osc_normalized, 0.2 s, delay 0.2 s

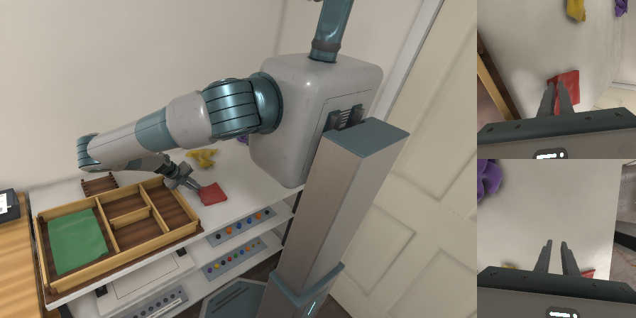R 579 -325 121, -22 13 -97, -91 33 25, 22. L 499 46 18, -8 -66 -74, -9 -74 67, 10. Base. Camera -319 550 855, 62 -56 -56, -60 -79 12

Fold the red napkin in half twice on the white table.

[0.000, 0.000, 0.000, 0.000, 0.000, 0.000, 0.65, 0.003, -0.013, 0.012, -0.005, -0.012, 0.000, 0.66, 0.000, 0.000, 0.000]
